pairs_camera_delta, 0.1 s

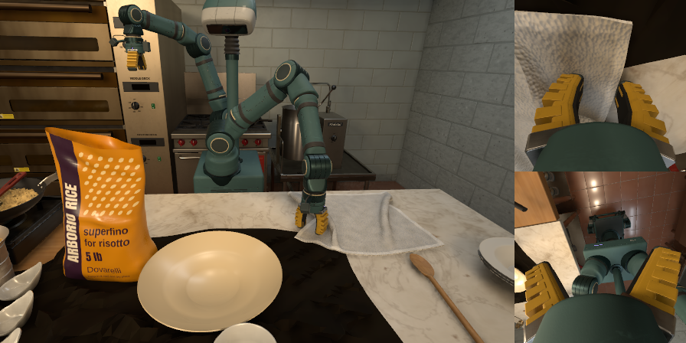R -483 -410 1149, -2 93 36, -8 -36 93, 87. L 165 169 878, -2 93 36, -81 -23 54, 41. Camera 490, 2 -93 -36

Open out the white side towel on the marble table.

R: position x=+0 y=+0 z=+0 | L: position x=+0 y=+2 z=+2 rotation rx=-0.2 ry=+0.3 rz=-0.4 grip=-13
